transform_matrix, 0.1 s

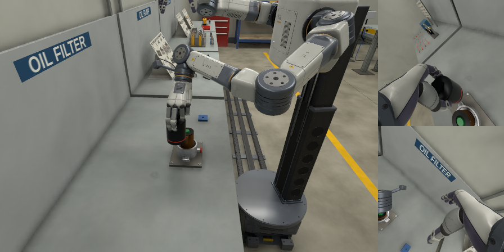R 556 7 534, 0 0 -100, 100 0 0, 96, tips 15 -12 123, 21 106 124, 4 106 125, -13 107 122, -28 104 102. L 589 274 210, 1 0 -100, -30 -95 0, 64, tips 15 -7 125, 24 -85 126, 6 -85 125, -10 -43 56, -22 -42 51. Base. Camera 599 944 618, -7 -84 -54, -100 9 -1
right matrix: 0.000 1.000 0.000 0.556 1.000 0.000 -0.001 0.007 -0.001 0.000 -1.000 0.534; gripper: 0.096; thumb: 0.015 -0.012 0.123; index: 0.021 0.106 0.124; middle: 0.004 0.106 0.125; ring: -0.013 0.107 0.122; little: -0.028 0.104 0.102
left matrix: 0.954 -0.300 0.009 0.589 -0.300 -0.954 -0.003 0.274 0.009 0.000 -1.000 0.210; gripper: 0.064; thumb: 0.015 -0.007 0.125; index: 0.024 -0.085 0.126; middle: 0.006 -0.085 0.125; ring: -0.010 -0.043 0.056; little: -0.022 -0.042 0.051
base: 0.000 0.000 0.000

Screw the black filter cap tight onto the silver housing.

right matrix: 0.000 1.000 0.000 0.557 1.000 0.000 0.000 0.006 0.000 0.000 -1.000 0.534
left matrix: 0.983 -0.181 0.005 0.571 -0.181 -0.983 -0.002 0.246 0.006 0.001 -1.000 0.220; gripper: 0.049; thumb: 0.016 -0.025 0.124; index: 0.023 -0.076 0.125; middle: 0.006 -0.076 0.124
